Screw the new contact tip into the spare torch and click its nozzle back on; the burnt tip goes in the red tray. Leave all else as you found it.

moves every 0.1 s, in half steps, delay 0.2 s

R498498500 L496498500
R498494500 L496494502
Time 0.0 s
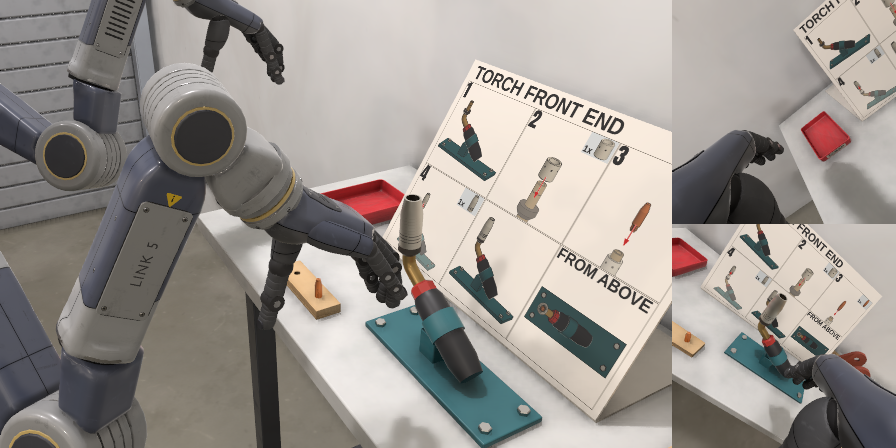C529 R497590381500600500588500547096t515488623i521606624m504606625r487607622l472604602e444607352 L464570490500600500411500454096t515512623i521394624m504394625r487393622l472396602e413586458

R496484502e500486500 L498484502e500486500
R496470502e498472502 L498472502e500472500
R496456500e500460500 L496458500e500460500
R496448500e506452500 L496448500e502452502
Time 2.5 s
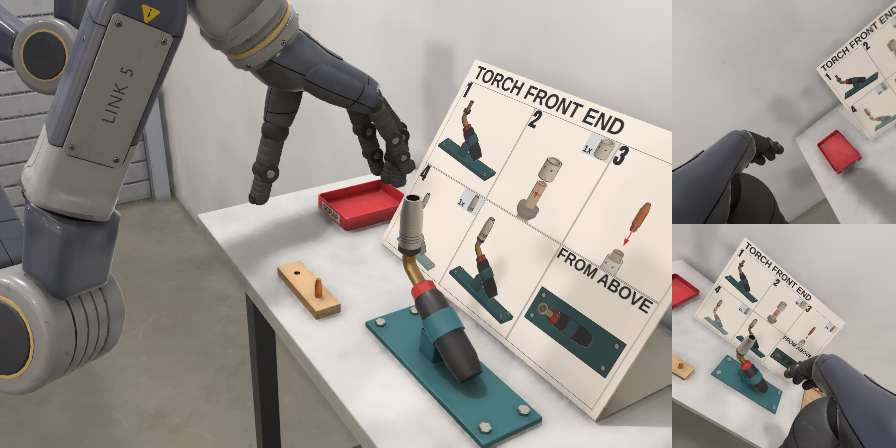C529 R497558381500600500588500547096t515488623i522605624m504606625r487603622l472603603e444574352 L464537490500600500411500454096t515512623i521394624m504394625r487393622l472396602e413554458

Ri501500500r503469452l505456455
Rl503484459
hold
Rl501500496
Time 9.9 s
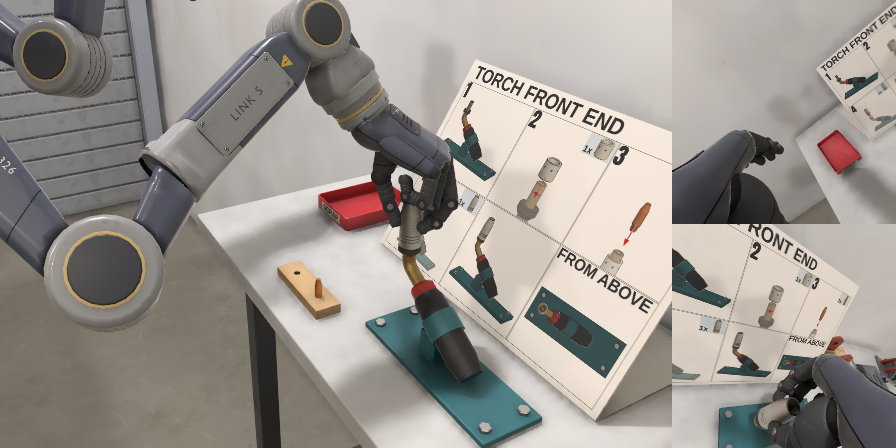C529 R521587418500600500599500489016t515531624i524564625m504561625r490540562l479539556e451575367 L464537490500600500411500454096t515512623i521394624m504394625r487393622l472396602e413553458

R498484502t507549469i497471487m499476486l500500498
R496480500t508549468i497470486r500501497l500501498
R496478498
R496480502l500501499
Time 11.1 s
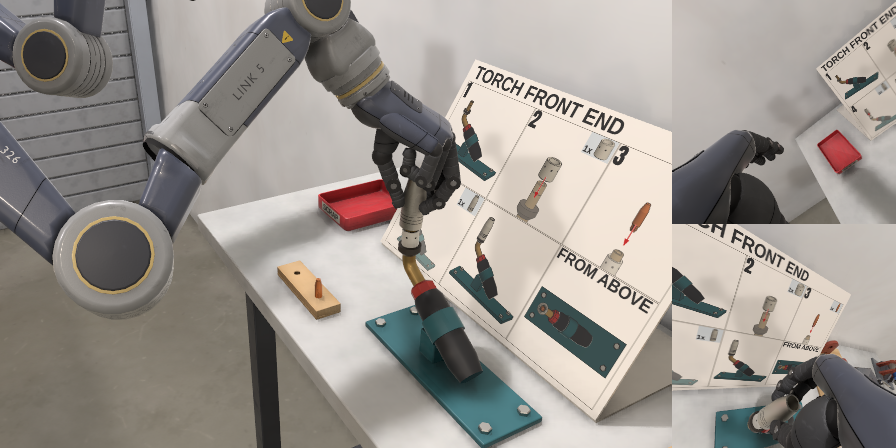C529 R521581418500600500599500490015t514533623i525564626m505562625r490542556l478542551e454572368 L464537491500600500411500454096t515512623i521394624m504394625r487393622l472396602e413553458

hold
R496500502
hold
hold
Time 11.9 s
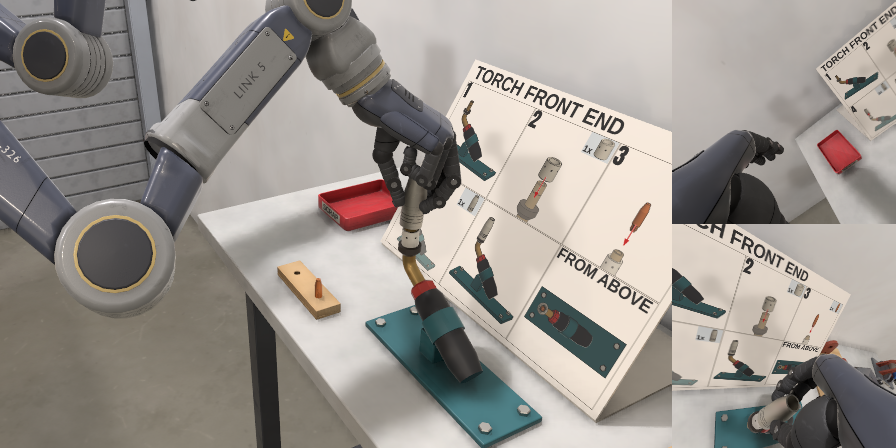C529 R521580418500600500599500489015t514533623i525564626m505562625r490542556l478542551e454571368 L464537490500600500411500454096t515512623i521394624m504394625r487393622l472396602e413553458

R496464500502500498500e514480500
R494458504502500498500
R490456508t502548470i496467484m500479487
R484470528500500498500
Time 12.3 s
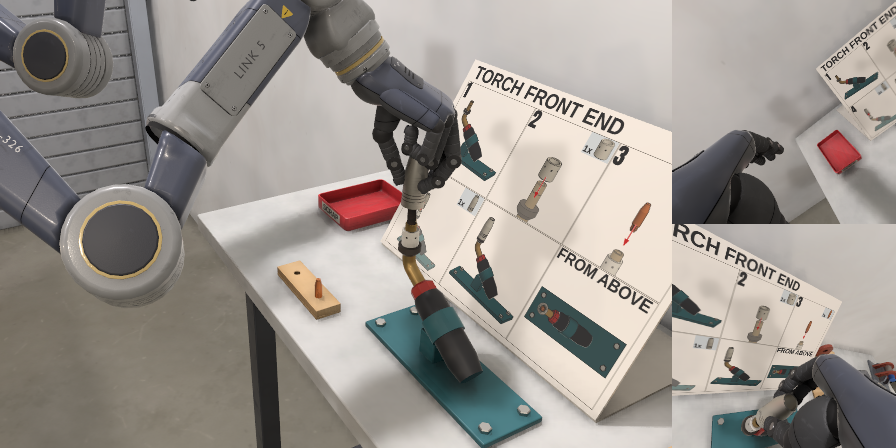C529 R521573418501600501599499489015t523533623i523566626m504558624r489543556l478542551e456568368 L464537490500600500411500454096t515512623i521394624m504394625r487393622l472396602e413554458

R480488548502500498500t497547470m500481488
R476502562502500496500
R472510566502500496500
R468514568e504504536
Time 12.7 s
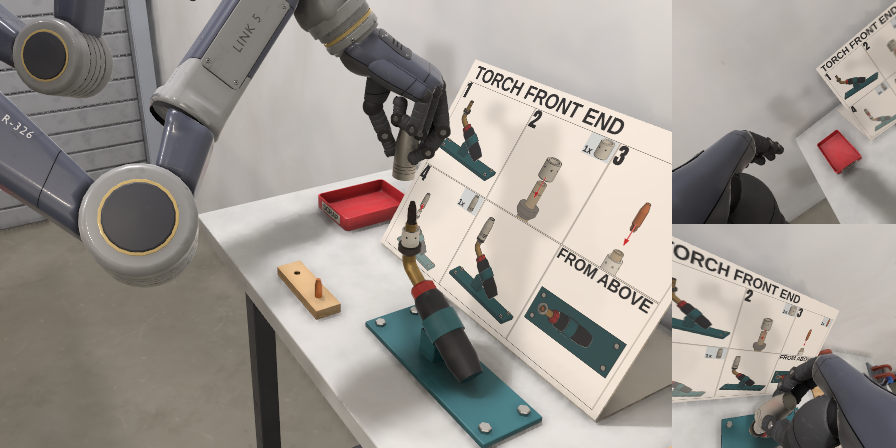C529 R518569425503600502599498489014t523533623i524566626m506558624r489543556l478542551e459565371 L464537490500600500411500454096t515512623i521394624m504394625r487393622l472396602e414553458

R468516570502500498500e504502538
R470524568t501547471i494468484m499477486e500508538
R472538564e494514536
R476552554e488522528
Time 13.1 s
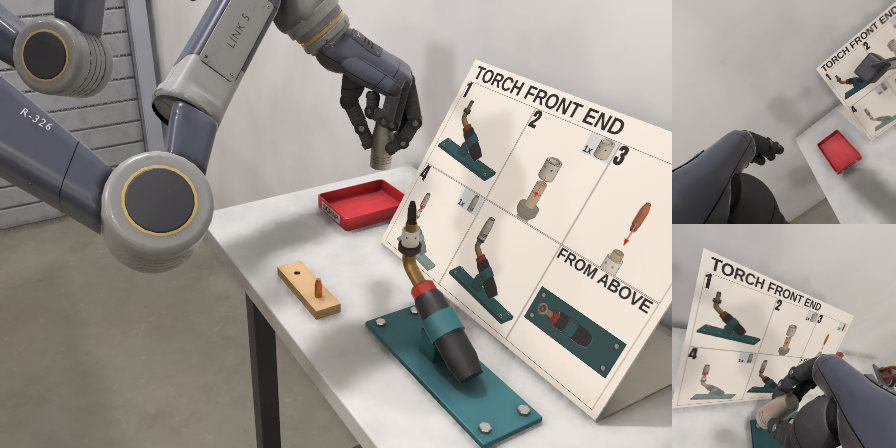C529 R512572440505600503599496489015t516533623i525565626m505561625r489543556l478542551e459566379 L464537490500600500411500454096t515512623i521394624m504394625r487393622l472396602e413553458

R480562540t510545472m497474485e482528518
R488570524t518544473i493473487m497473484e478532504
R496572510t526542474i494478489m496473483e478532496
R500570502t531543474i494477489m496468481e476530492
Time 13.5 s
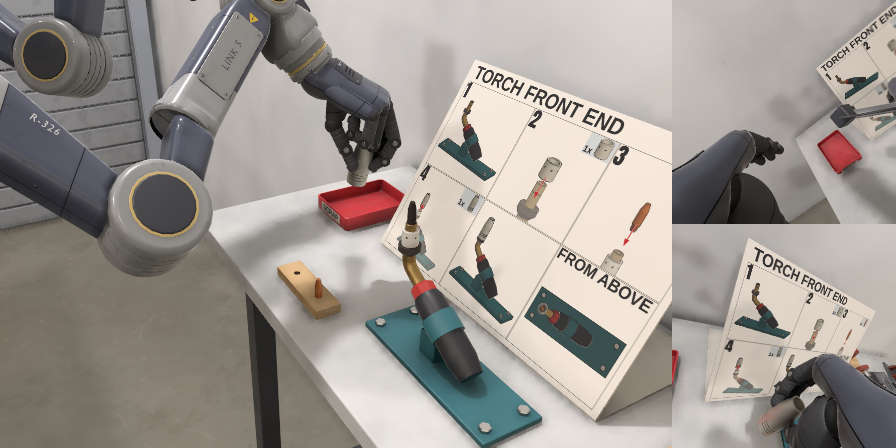C529 R508585450504600503599496489005t496539619i525556623m508562625r489543556l478542551e457571385 L464537491500600500411500454096t515512623i521394624m504394625r487393622l472396602e413553458

R498568500t519528481i498493497m498479488e476528492
R498562500t518528481i500499502m497478488
R498554500t512487510i505519513m499499503r501497510l501497508
R498530500t512487511i505517512
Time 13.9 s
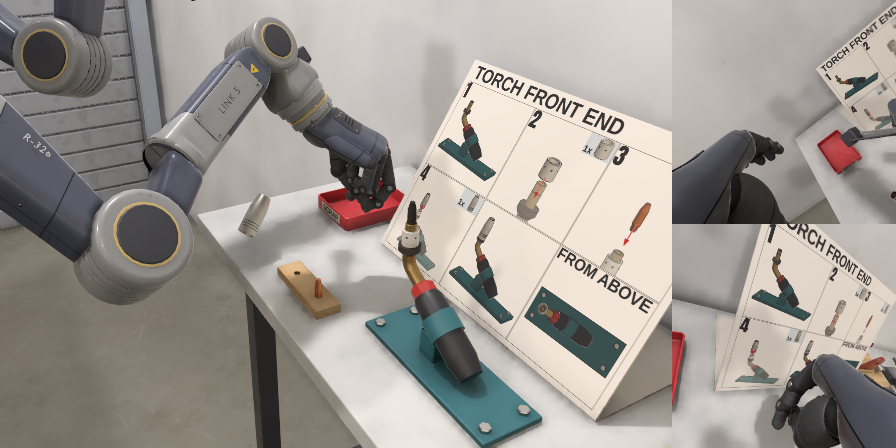C529 R508601451504600503599496489000t503556614i519534613m507556623r489543556l478542551e451578384 L464537490500600500411500454096t515512623i521394624m504394625r487393622l472396602e413553458

Ri504512508m499496501r500498508l501498507
Rt509503500i500498500m499490496l500500502
Rt505519492i497490496m499486494r500500497l500500498
Rt506534480i495482491m498481489l501500497
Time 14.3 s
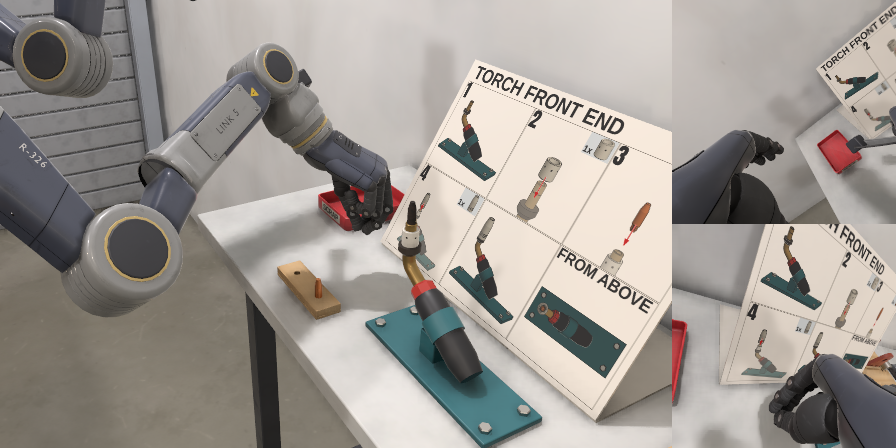C529 R508606451504600504599496489000t513543625i524551626m507555626r490540566l479539559e449581383 L464537490500600500411500454096t515512623i521394624m504394625r487393622l472396602e413553458

Rt505529484i496485493m498484491l501501497
Rt504520491i498490496m498489494r500500497l501501497
Rt504510495i500495498m499493496r500500497
Rt504502499i502499500m500497499l500500498
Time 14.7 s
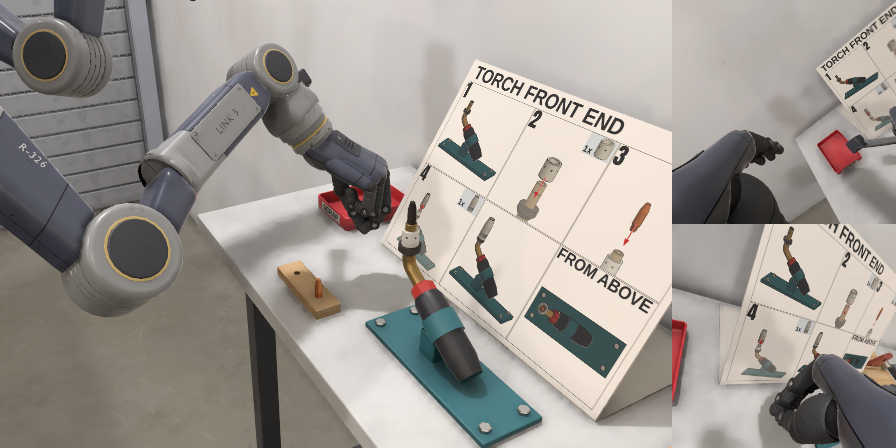C529 R508606451504600504599496489000t512547623i521549625m506553626r490540563l479540556e449581383 L464537490500600500411500454096t515512623i521394624m504394625r487393622l472396602e413553458

Rt503498499i501501500m500499499r500500497l500500498
Rr500501498l500501498
Rm500499499l500501499
Rr499502500l500500501
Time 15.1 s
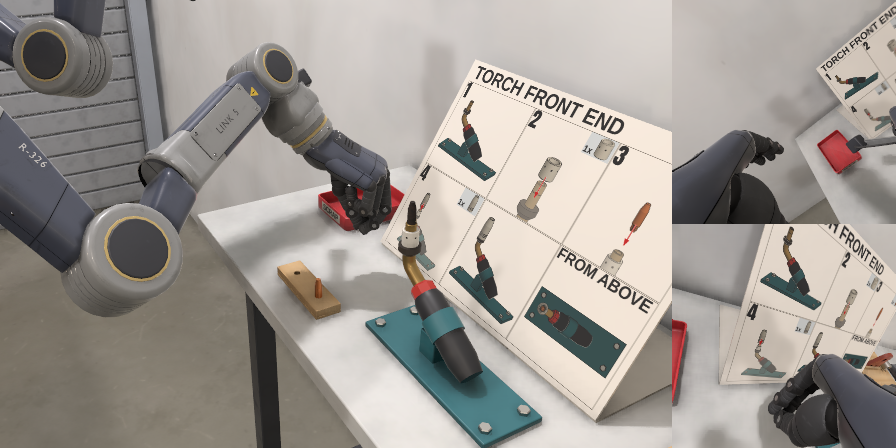C529 R508606451504600504599496489000t514544623i524550625m505553625r490540559l479540553e449581383 L464537490500600500411500454096t515512623i521394624m504394625r487393622l472396602e413553458

Rr499501501
Rm501498500r500500502
Rl500500501
Rr500500501
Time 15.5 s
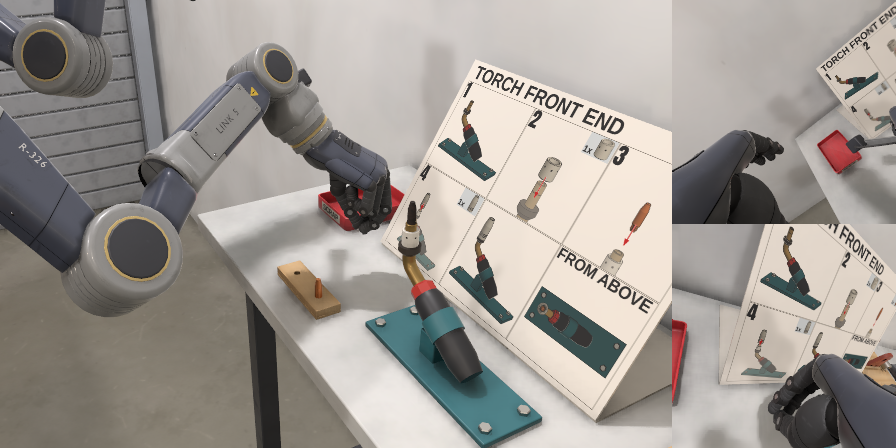C529 R508606451504600504599496489000t514544622i525550625m505553625r490542559l479540554e449581383 L464537490500600500411500454096t515512623i521394624m504394625r487393622l472396602e413553458

Rt502502500
hold
hold
Rm500498499
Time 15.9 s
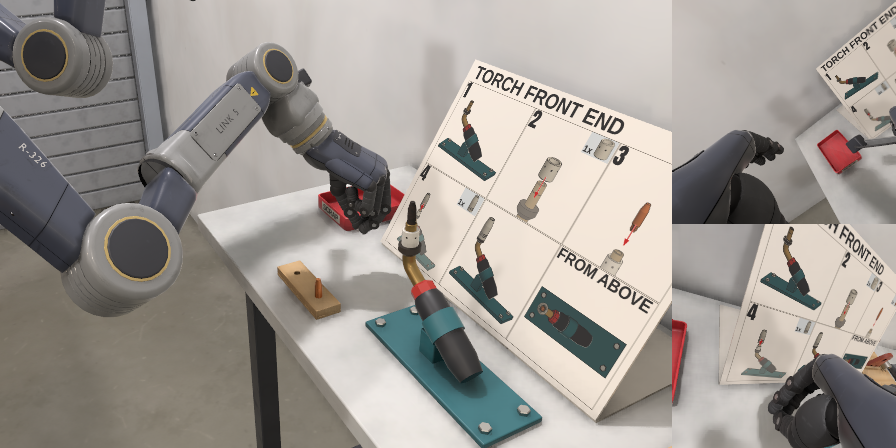C529 R508606451504600504599496489000t514543622i525550625m506552626r490541560l478540555e449581383 L464537490500600500411500454096t515512623i521394624m504394625r487393622l472396602e413553458

hold
hold
hold
hold
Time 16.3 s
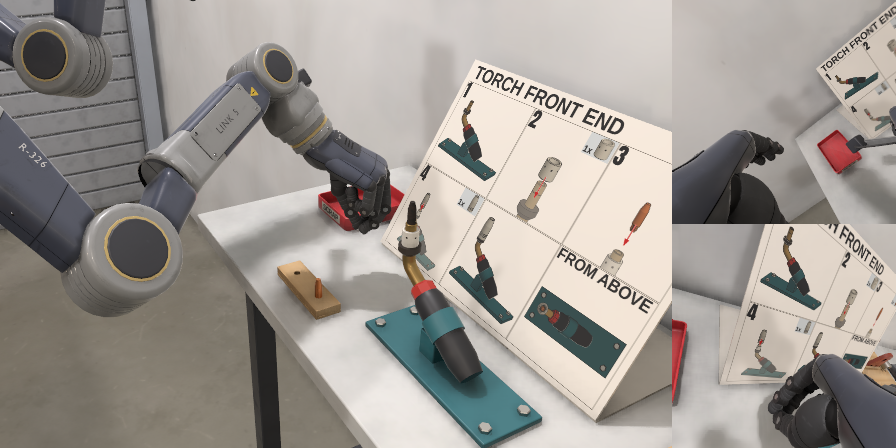C529 R508606451504600504599496489000t515544623i525550625m506552626r490541560l478540555e449581383 L464537490500600500411500454096t515512623i521394624m504394625r487393622l472396602e413553458

hold
hold
hold
hold
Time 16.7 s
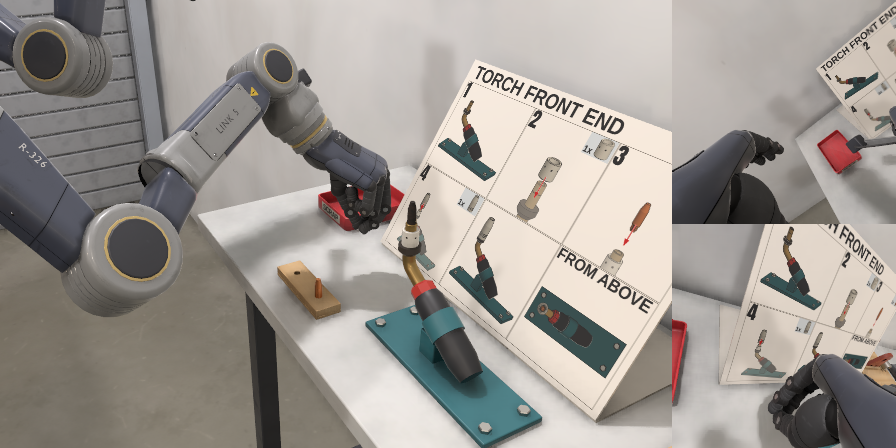C529 R508606451504600504599496489000t515544623i525550625m506552626r490541560l478540555e449581383 L464537490500600500411500454096t515512623i521394624m504394625r487393622l472396602e413553458

hold
Rm500497499
hold
hold
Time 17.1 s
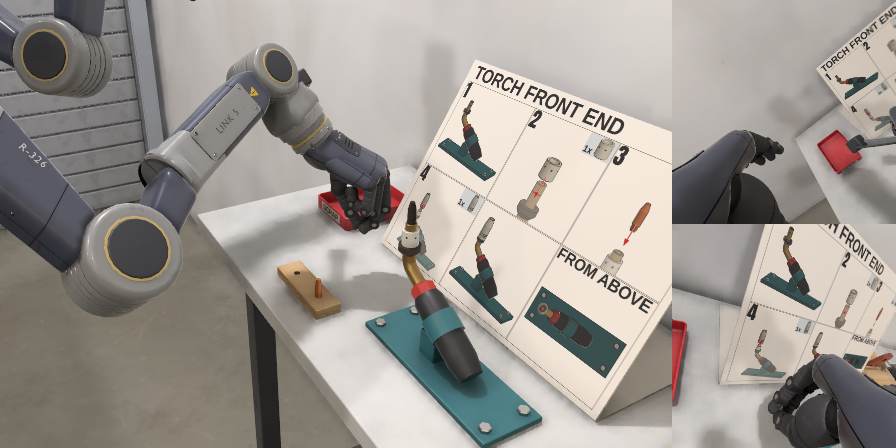C529 R508606451504600504599496489000t515544623i525550625m506552626r490541560l478540555e449581383 L464537490500600500411500454096t515512623i521394624m504394625r487393622l472396602e413553458

hold
Ri499499500
hold
hold
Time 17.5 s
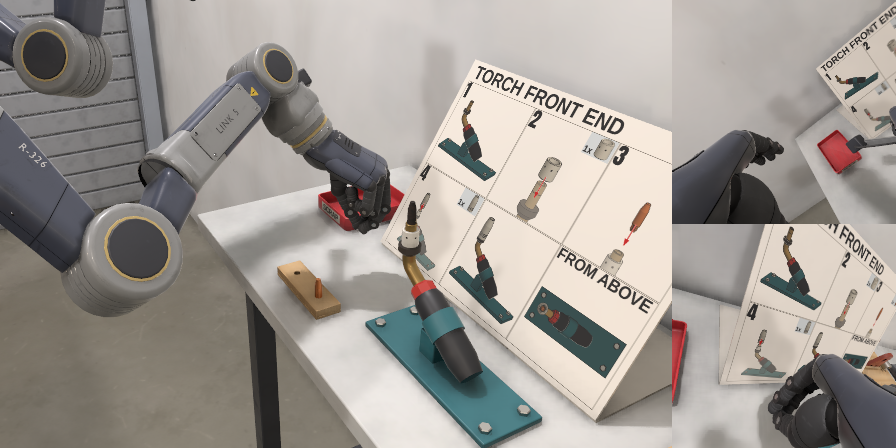C529 R508606451504600504599496489000t515544623i525550625m506552626r490541560l478540555e449581383 L464537490500600500411500454096t515512623i521394624m504394625r487393622l472396602e413553458

hold
hold
hold
hold
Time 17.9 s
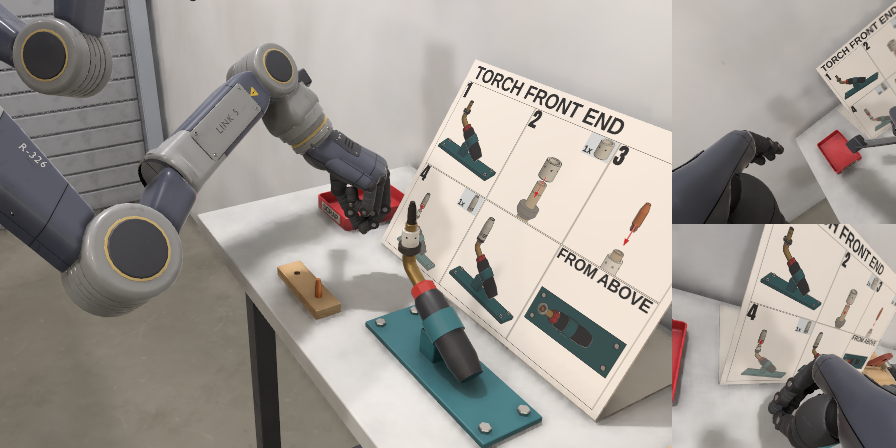C529 R508606451504600504599496489000t515543623i524550625m506552626r490541560l478540555e449581383 L464537490500600500411500454096t515512623i521394624m504394625r487393622l472396602e413553458

hold
hold
hold
hold
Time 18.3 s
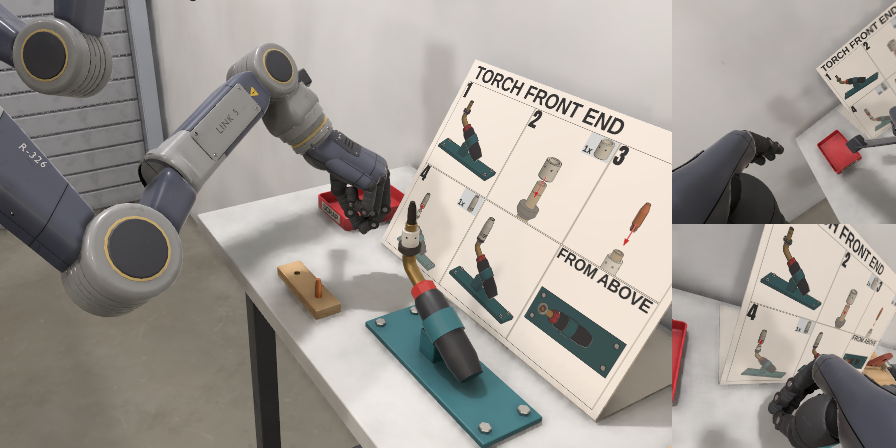C529 R508606451504600504599496489000t515543623i524550625m506552626r490541560l478540555e449581383 L464537490500600500411500454096t515512623i521394624m504394625r487393622l472396602e413553458

hold
hold
hold
hold
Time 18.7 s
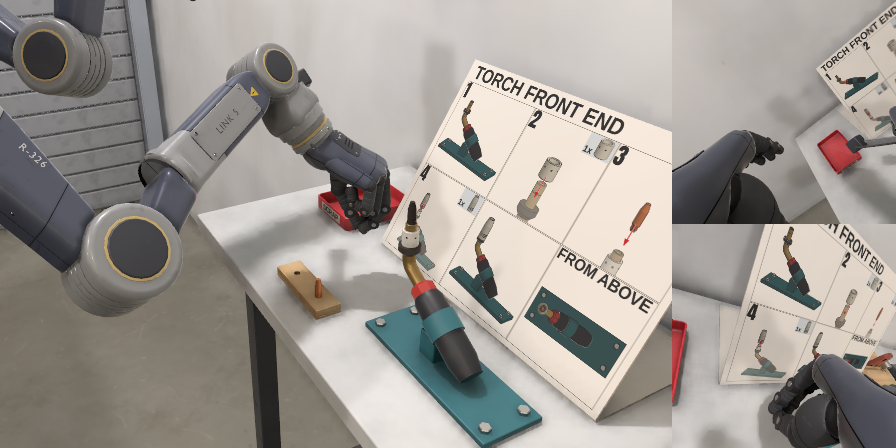C529 R508606451504600504599496489000t515543623i524550625m506552626r490541560l478540555e449581383 L464537490500600500411500454096t515512623i521394624m504394625r487393622l472396602e413553458

hold
hold
hold
hold
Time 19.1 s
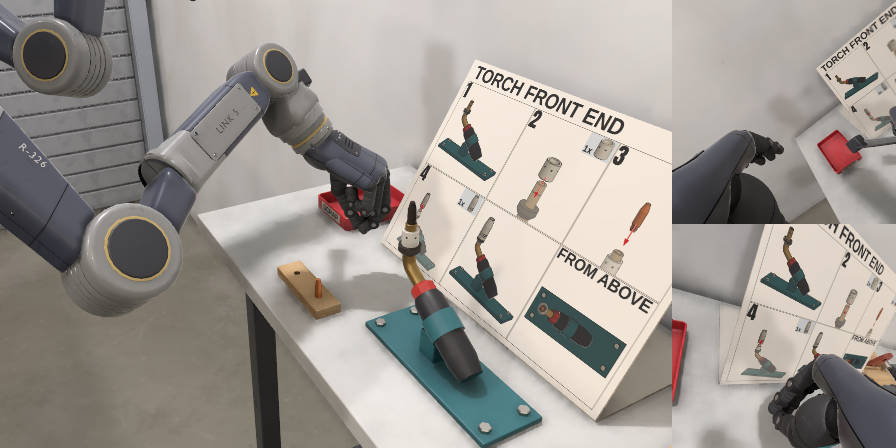C529 R508606451504600504599496489000t515543623i524550625m506552626r490541560l478540555e449581383 L464537490500600500411500454096t515512623i521394624m504394625r487393622l472396602e413553458

hold
hold
hold
hold
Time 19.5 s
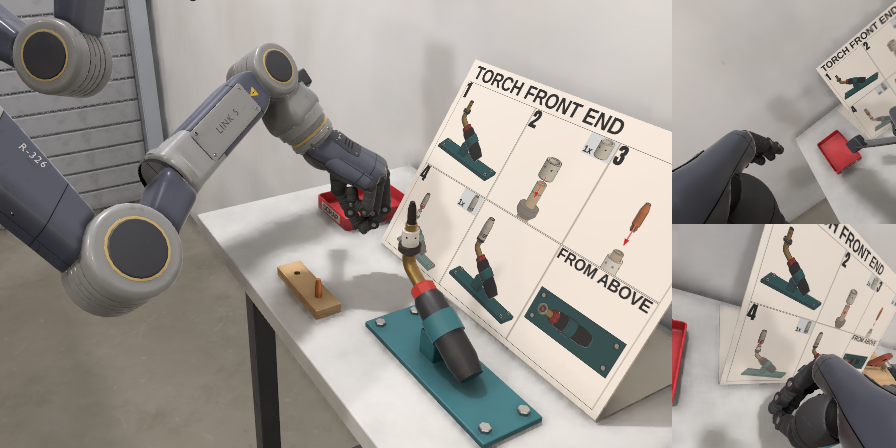C529 R508606451504600504599496489000t515543623i524550625m506552626r490541560l478540555e449581383 L464537490500600500411500454096t515512623i521394624m504394625r487393622l472396602e413553458

hold
hold
hold
hold
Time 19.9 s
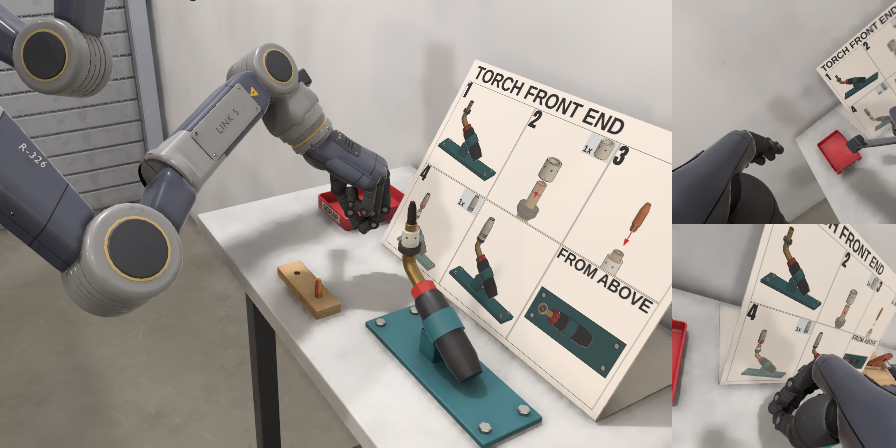C529 R508606451504600504599496489000t515543623i524550625m506552626r490541560l478540555e449581383 L464537490500600500411500454096t515512623i521394624m504394625r487393622l472396602e413553458

hold
hold
hold
hold
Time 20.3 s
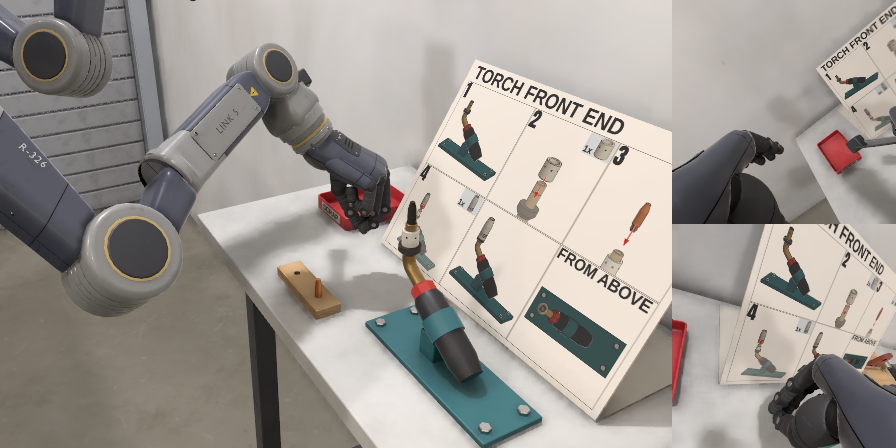C529 R508606451504600504599496489000t515543623i524550625m506552626r490541560l478540555e449581383 L464537490500600500411500454096t515512623i521394624m504394625r487393622l472396602e413553458

hold
hold
R496488500500498500500t502500500i500502500m500500499l501500501
R496476498500496500500t501489501i503512501m500510500r500500502l500500502
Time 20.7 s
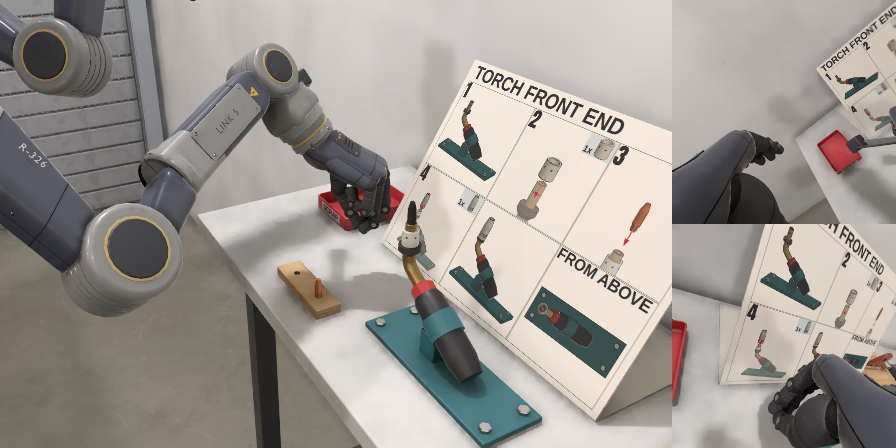C529 R508606451504600504599496489000t515543623i524550625m506552626r490541560l478540555e449581383 L464537490500600500411500454096t515512623i521394624m504394625r487393622l472396602e413553458

R498460496498492500500t501476501i501523501m500521500r500498503
R500448496498490502500t500474501i501523500m500523500r500498504
R500434492498488502500t500482500i499516499r500499503l500500502
R500422486498486502500i499508499
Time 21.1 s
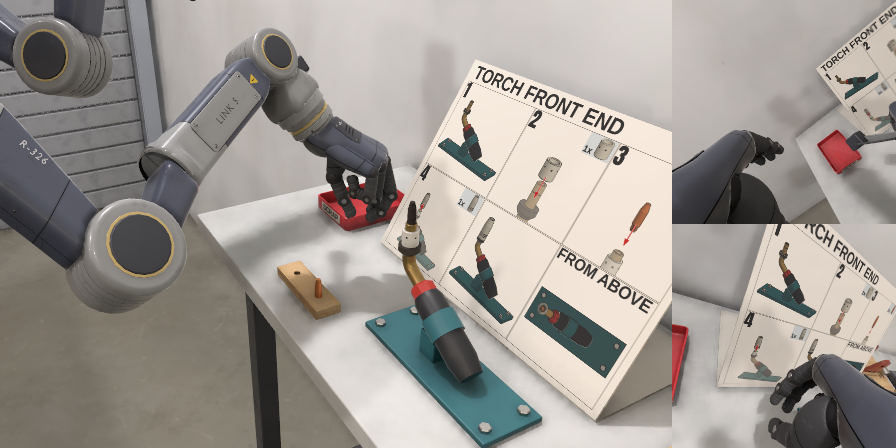C529 R508600450504600503600496494022t516529624i526566627m506566626r490540563l478540556e450579383 L464537490500600500411500454096t515512623i521394624m504394625r487393622l472396602e413553458

R502420478498486502500i499503500r500501501e528464486
R504424472500486502500t499500501i499501500r500501501e526462480
R504428464498486502500l501499501
R504434458498486502500
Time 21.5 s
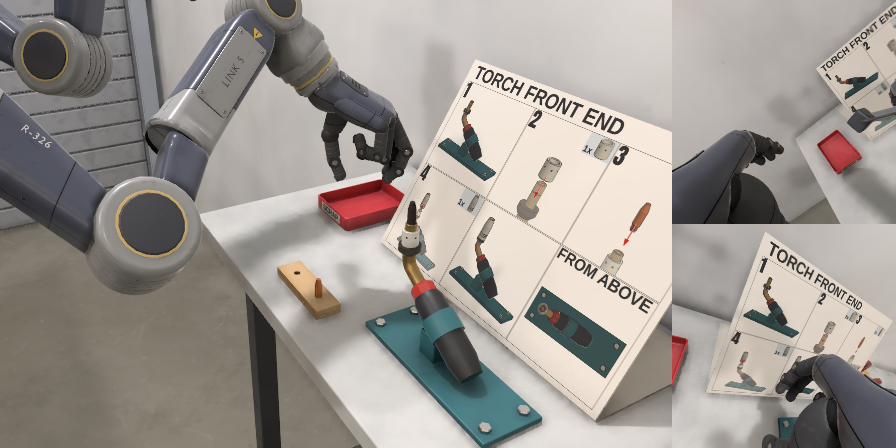C529 R509584446502600502600498504046t516516624i525577626m506577625r490540565l478540558e455573381 L464537490500600500411500454096t515512623i521394624m504394625r487393622l472396602e413553458

R504444452498486502500
R504452448498486502500l500500501
R504462448498488500500
R504472452500490500500
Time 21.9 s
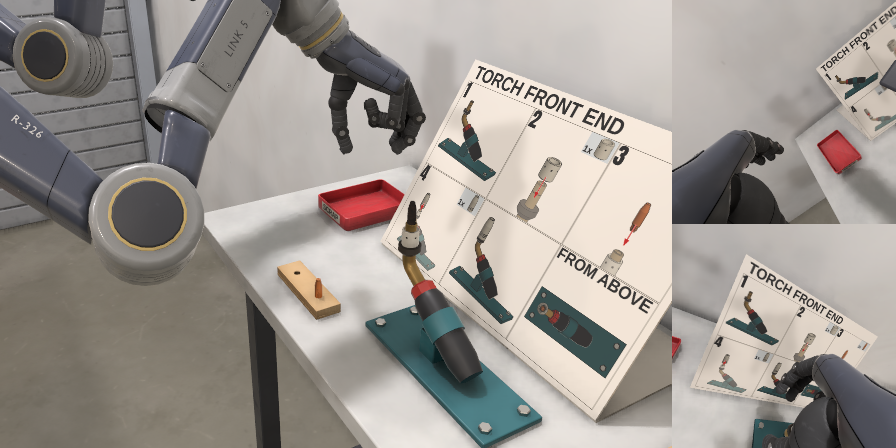C529 R510571436501600501599499514045t515517625i524577625m506577625r490540566l479539559e458567375 L464537490500600500411500454096t515512623i521394624m504394625r487393622l472396602e413553458

R504482464500492502500
R502490474498494500500
R500496488
R498498498
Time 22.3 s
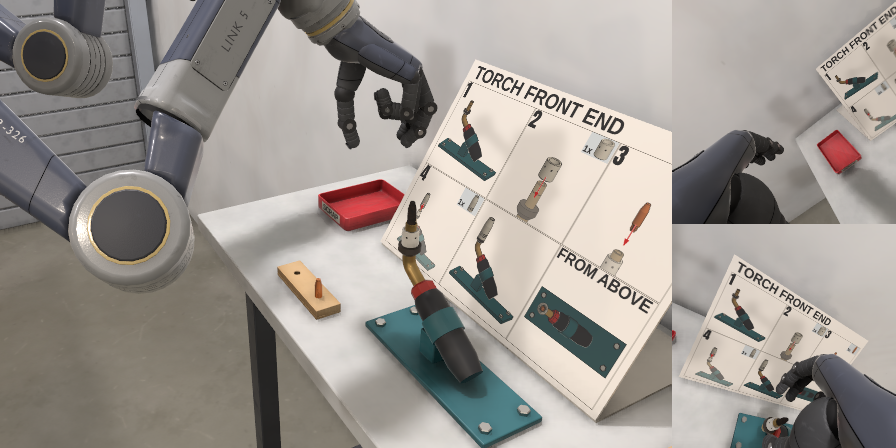C529 R512566427500600501598500522045t515517625i524577625m506577625r490540566l478540560e458565369 L464537490500600500411500454096t515512623i521394624m504394625r487393622l472396602e413553458

hold
hold
R498498498500504500500t500505500i500495500m500496500
R500498496500510500500t500506500m500495500
R502498496500516500500t500506500i500495500m500495500e504492500
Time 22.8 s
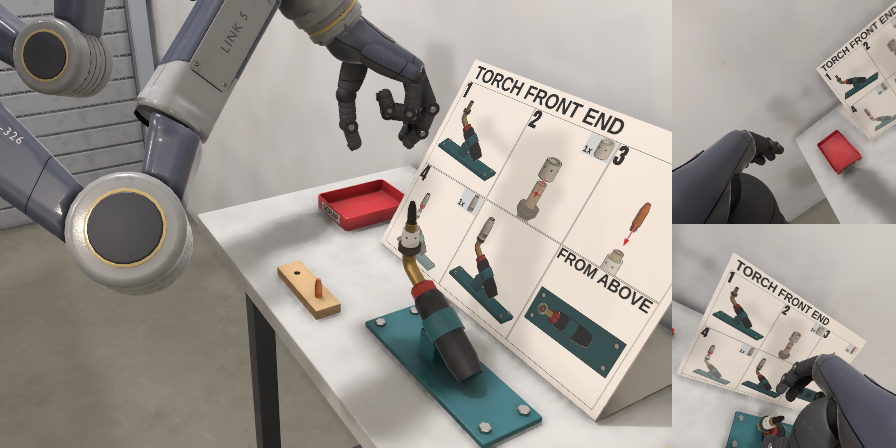C529 R512565426500600500597500523045t515517625i524577625m506577625r490540566l478540560e458565368 L464537490500600500411500454096t515512623i521394624m504394625r487393622l472396602e414553458

R502500494500520500500t500506500i500494500m500495500
R504502492498526498500t500502499i500499500m500499500
R504502492498530498500t501508498i499496499m500496499r500500499l501500499
R506502492498532498500t500502500i500498500m500497500r500499500l500499500
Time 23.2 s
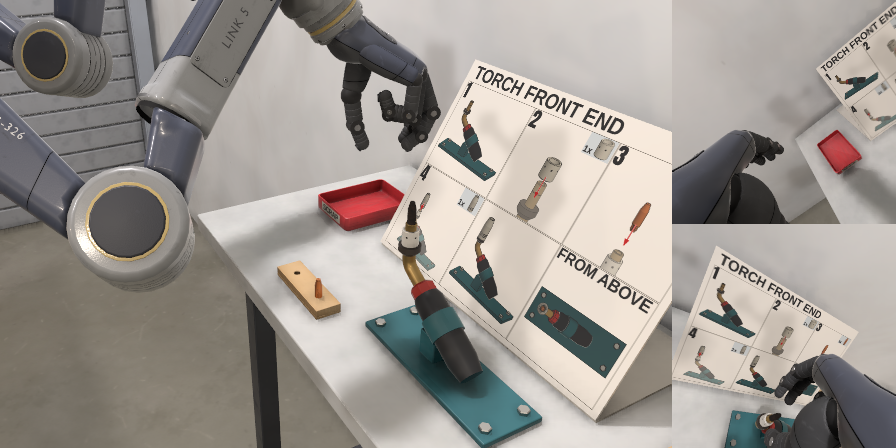C529 R513566424500600500599500512033t515523625i524571626m506571625r490540566l478540560e458564368 L464537490500600500411500454096t515512623i521394624m504394625r487393622l472396602e413553458

R506504492498532498500t500507499i499495499m500496499r500500499l500500499
R504504492498532498500t501513497i499493499m500494498r500500497l500500497
R504506492498532498500t500498500i500500501m500500501r500500501l501500500
R504506494498532498500i501502501m500502501
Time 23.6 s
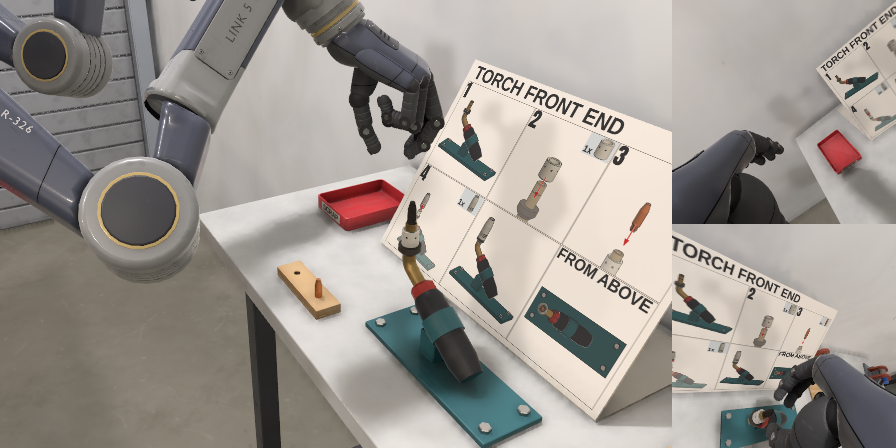C529 R515567422501600499599499488024t515528624i524567625m506567625r490540566l478539559e459563371 L464537490500600500411500454096t515512623i521394624m504394625r487393622l472396602e413553458

R504504496498532498500r500500502l500500502
R506504496498532496500
R506506496500532496500i500501500e510486514
R504506498500532498500e518462494
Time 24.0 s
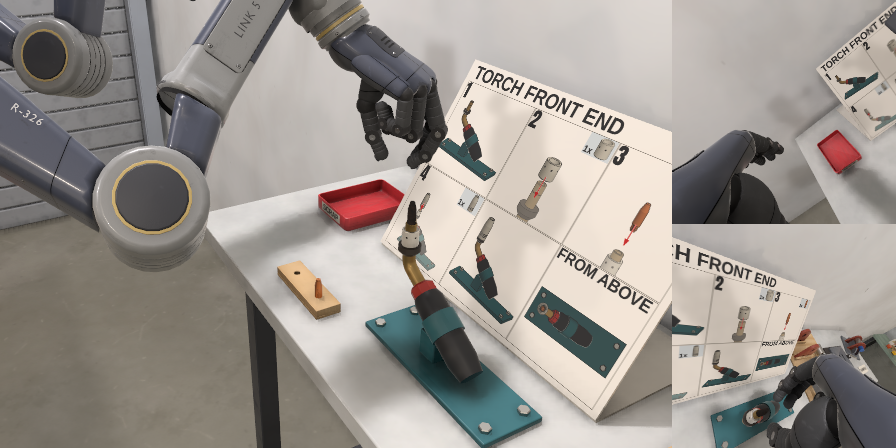C529 R517568421502600497594497467023t515529624i524566626m506567625r490540566l479539559e461563375 L464537490500600500411500454096t515512623i521394624m504394625r487393622l472396602e413553458

R504508496498532498500e524436480
R504508494498532498500e524424478
R502506494500532500500e520426488
R502508494500532500500e516436500
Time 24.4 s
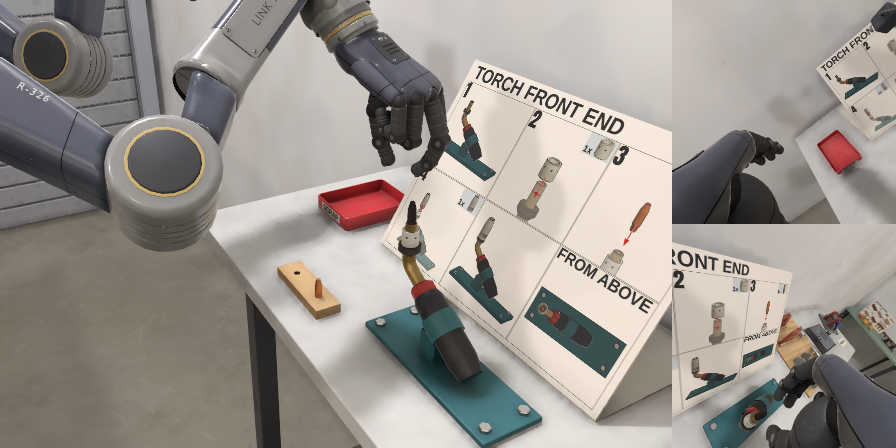C529 R519570420503600496581495442026t515527624i524567626m506567625r490540566l478539559e464555375 L464537490500600500411500454096t515512623i521394624m504394625r487393622l472396602e414553458

R502510496498532498500e514442510
R500510498498532498500e512450518
R500508498500532498500e508458518
R500510498500532498500e508462526
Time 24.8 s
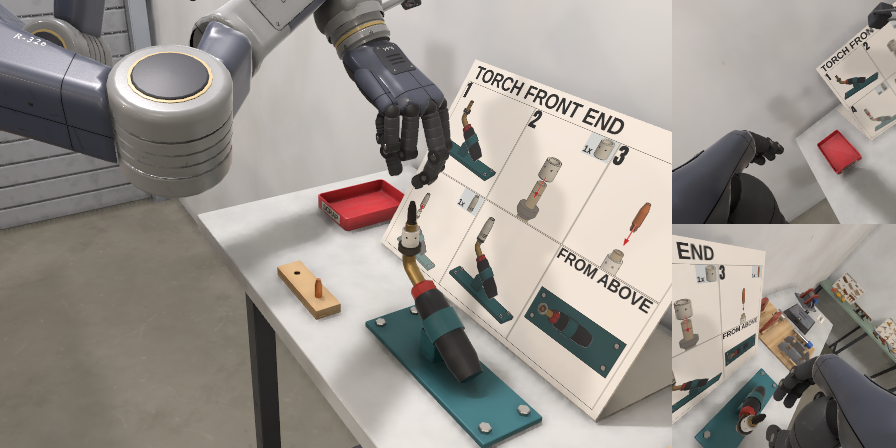C529 R520573418503600494565493424026t515527624i524567626m506568625r490540566l478539559e468541373 L464537490500600500411500454096t515512623i521394624m504394625r487393622l472396602e413554458

R500510500500532498500e506464528
R500506500500528498500e504470526
R500504500498522498500
R498504500498516498500e504488524
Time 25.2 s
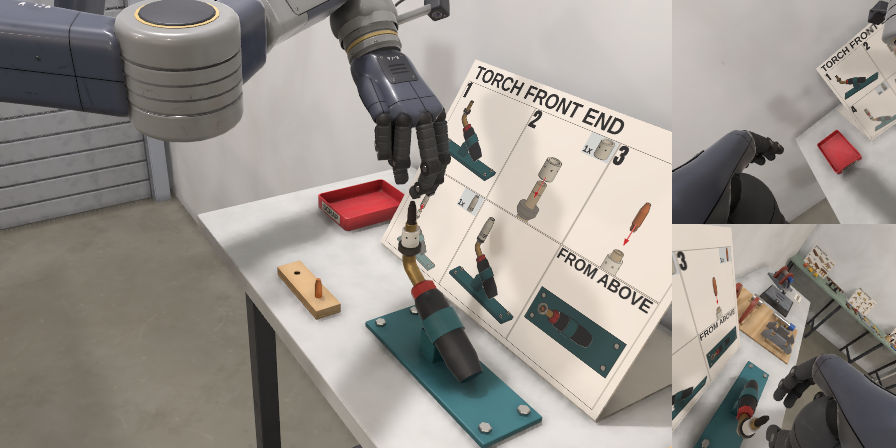C529 R521575418503600493544492410026t515527624i524567626m506567625r490540566l478539559e469532378 L464537490500600500411500454096t515512623i521394624m504394625r487393622l472396602e414554458

R496504500500512500500
hold
R496500502500502500500
hold
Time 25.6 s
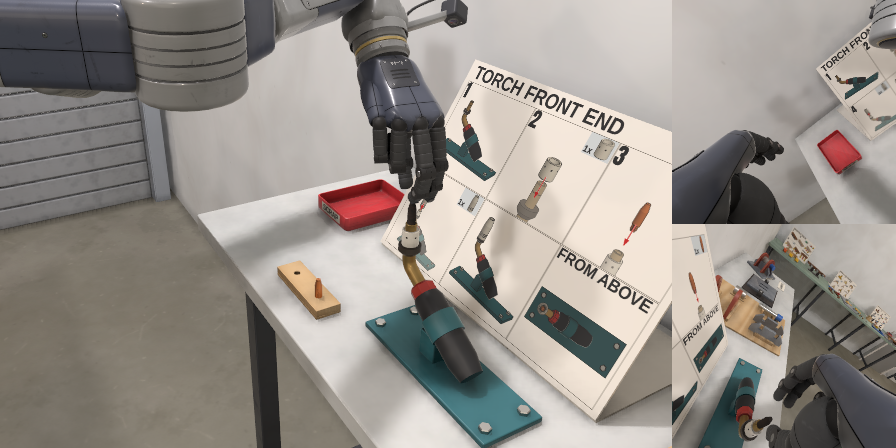C529 R521576417503600491532491406026t515527624i524567626m506567625r490540566l478539559e470529382 L464537490500600500411500454096t515512623i521394624m504394625r487393622l472396602e413553458

hold
R498504502e502496504
R498510502e502494506
R496516502e502498506
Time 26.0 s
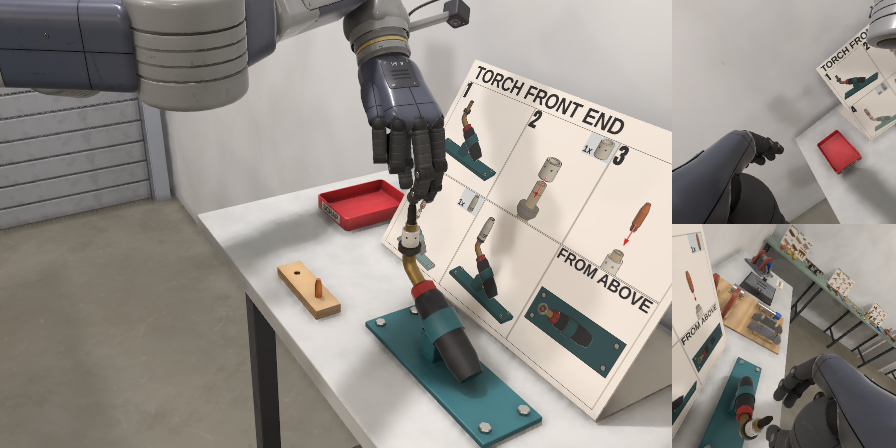C529 R521577418503600492530491405026t515527624i524567626m506568625r490540566l478539559e470529382 L464537490500600500411500454096t515512623i521394624m504394625r487393622l472396602e413553458

R496520502e502502506
R496520504e500504506
R496520504500498500500
R496516504
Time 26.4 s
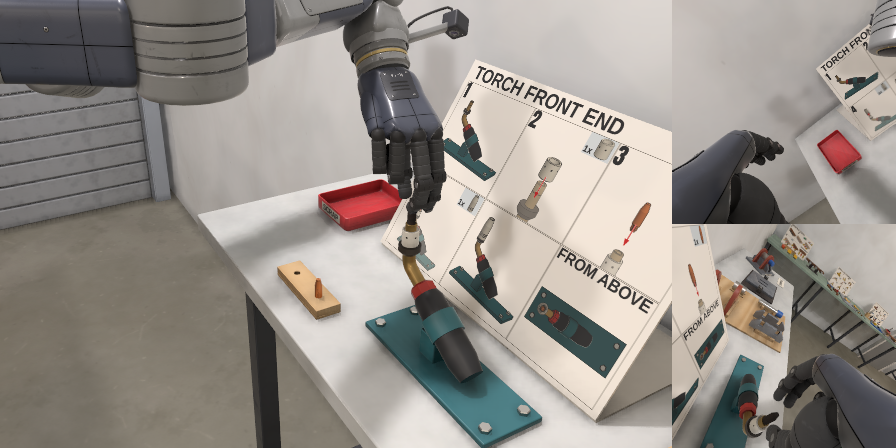C529 R521580418503600492530491405026t515527624i524567626m506567625r490540566l478539559e470528383 L464537490500600500411500454096t515512623i521394624m504394625r487393622l472396602e413553458

R498512500
hold
hold
hold
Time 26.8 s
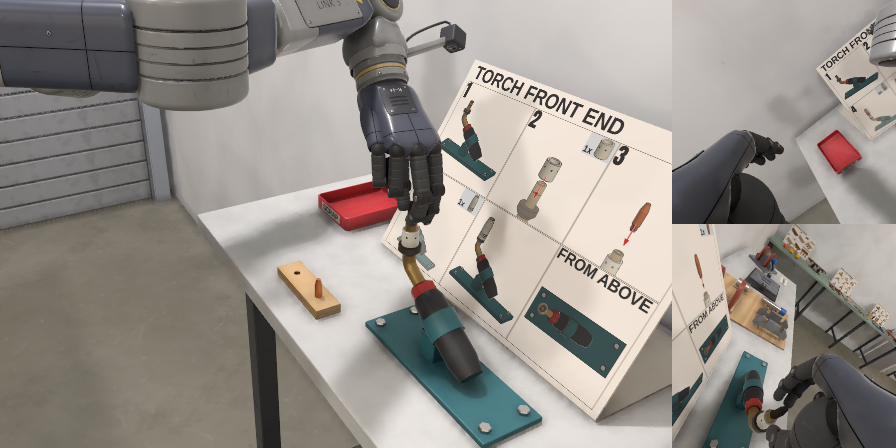C529 R521584419502600492531491405026t515527624i524567626m506567625r490540566l478539559e470530383 L464537490500600500411500454096t515512623i521394624m504394625r487393622l472396602e413553458

Rt500503500i500495500m500496500
Rt500504500i500494500m500495500
Rt500504500i500494500m500495500
Rt500504500i500494500m500495500
Rt500503500i500494500m500495500
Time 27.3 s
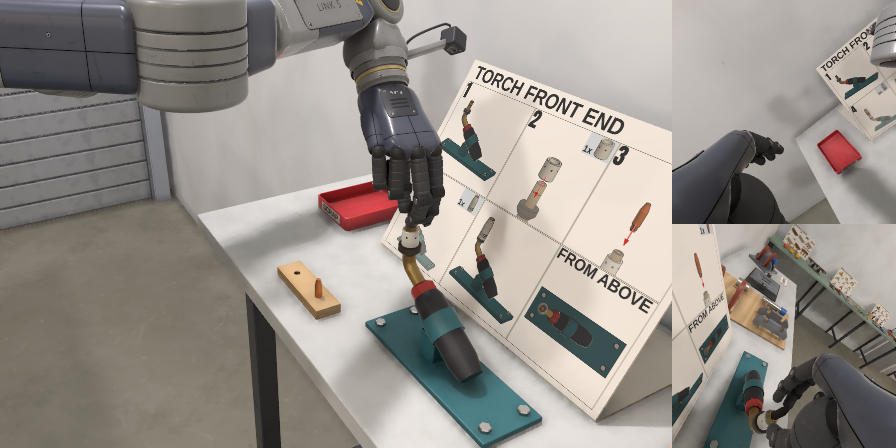C529 R521585418503600492531491405021t515529624i524564626m506565625r490540566l478539559e470530383 L464537490500600500411500454096t515512623i521394624m504394625r487393622l472396602e413553458

Rt500503500i500494500m500495500
Rt500504500i500493499m500495500
Ri500494499m500495500
Rt500504500m500495500
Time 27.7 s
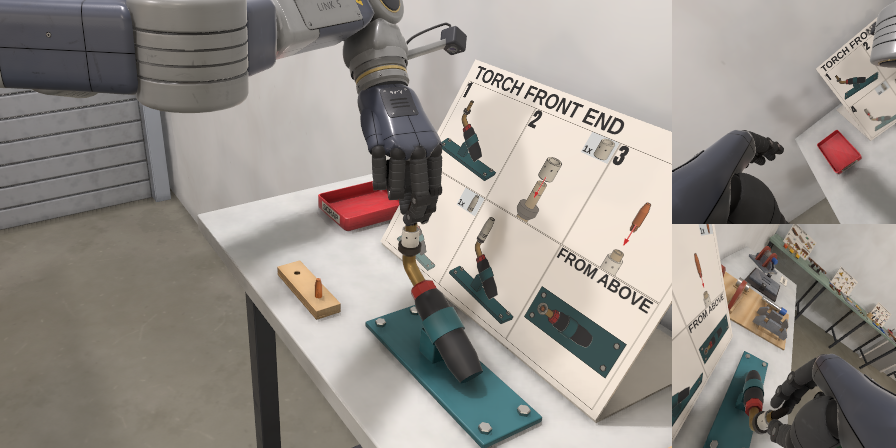C529 R521585418503600492531491405011t515532624i524558626m506559625r490540566l478539559e470530383 L464537490500600500411500454096t515512623i521394624m504394625r487393622l472396602e413553458

R496498502t500504500m500500499
Rt500504500m500501499
Rt500506498i498496499m499495498r500500499
Rt501512495i497493497m499490496r500500497l501500497
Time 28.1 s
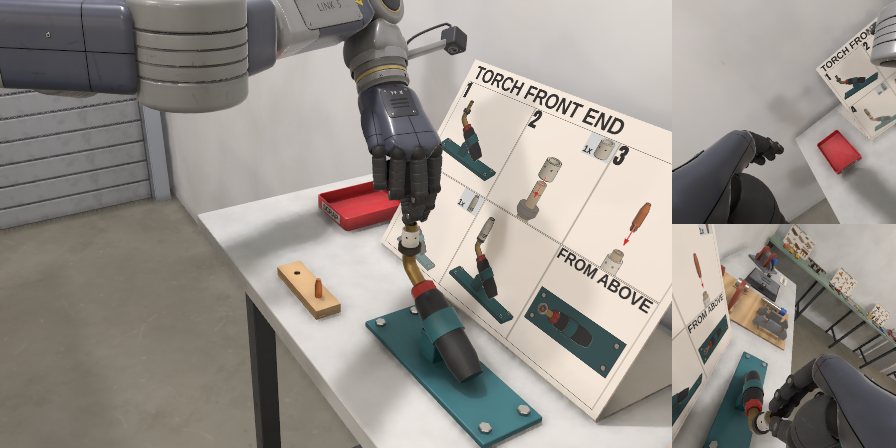C529 R521585418503600492531491405003t515536624i524552625m507555626r490540566l478539559e470530383 L464537490500600500411500454096t515512623i521394624m504394625r487393622l472396602e413553458

Rt501512495i497492497m499489496
Rt501513495r500500497
Rt501512496m500492496r500500497l501500498
R494498502500492500500r500500497l501500498
R494498502500484500500t501513495m500492496r500500497l500500498
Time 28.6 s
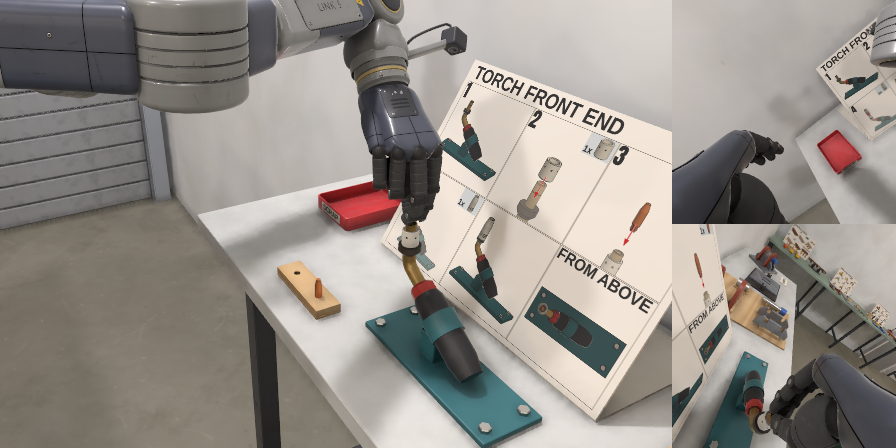C529 R521585418503600492531491405000t515538624i523551625m506554625r490540563l479539557e470530383 L464537490500600500411500454096t515512623i521394624m504394625r487393622l472396602e413553458

R494498500500476500500t501515494i498491496m499490495r500500497l500500498
R494500500500468500500t501517493i498490496l500500498
R494500500500464500500t501517493m499489495r500501498l500501498
R494498500500464500500t501518493i497490496l500501498e496490466
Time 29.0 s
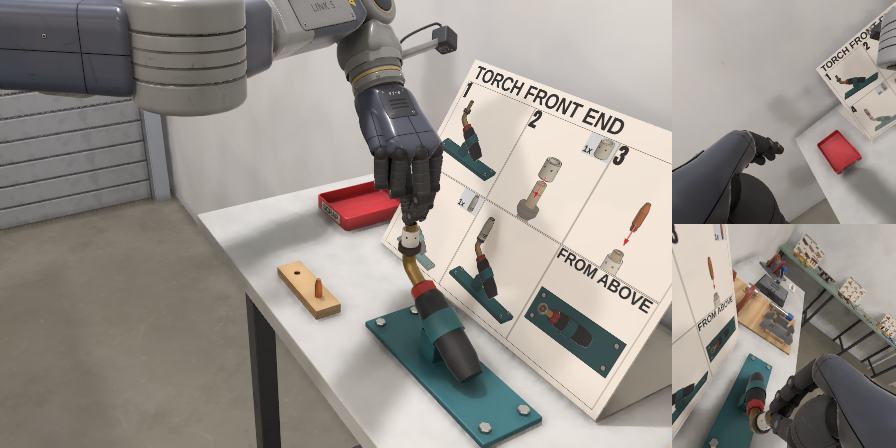C529 R521585418503600492541491409000t516539624i523552625m506554625r490540560l479539554e469530380 L464537490500600500411500454096t515512623i521394624m504394625r487393622l472396602e413553458

R494498500500466500500t500517493r500501498
R494498500500466500500t501518493r499501499l500501499
R494500500500464500500
R492500500500464500500e490492464
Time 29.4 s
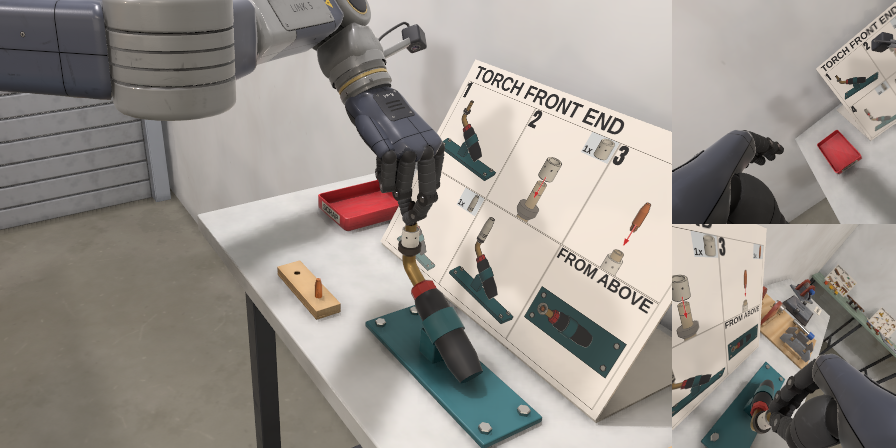C529 R521585418505600493564491423000t517540623i523551625m505553625r491541558l479540552e468528372 L464537490500600500411500454096t515512623i521394624m504394625r487393622l472396602e413553458

R494498500500466500500r500502499l500501499e488490462
R494498500500466500500
R496498500500464500500
R496498500502464500500
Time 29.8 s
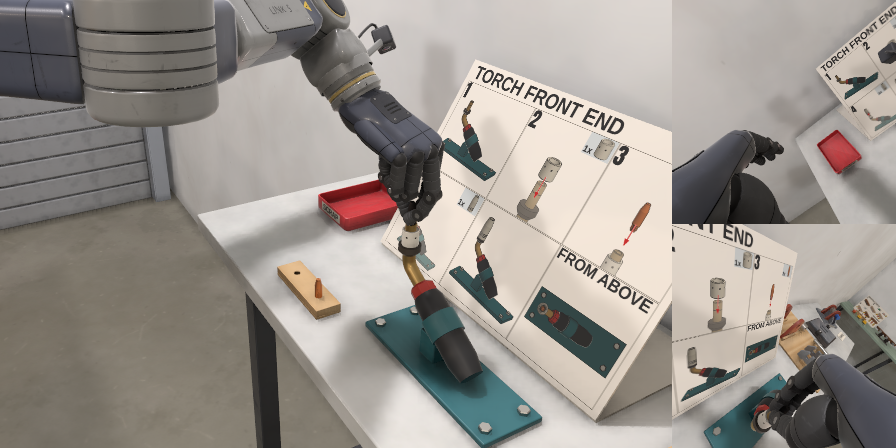C529 R521585418507600495582491443000t519541623i523552626m505552625r490542557l478541551e466526364 L464537490500600500411500454096t515512623i521394624m504394625r487393622l472396602e414554458

R496498500502464500500t498513495i498490496m500494497e484492464
R496496500500466500500t497511496i499491496m500495497
R496496500500466500500t497513495i498489496m500495497
R496496498500464500500t497511495i498491496
